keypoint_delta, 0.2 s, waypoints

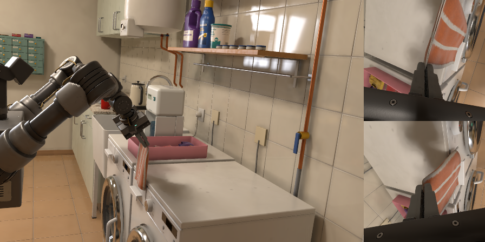R -116 356 1377, 46 80 38, -77 57 -28, 3. L -161 354 1512, 59 81 3, -77 57 -28, 3. Base. Camera 1375, 2 18 98, 100 -8 0

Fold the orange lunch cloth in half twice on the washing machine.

R521500507498501500490505497 L521501507498500500492506498 B500500500
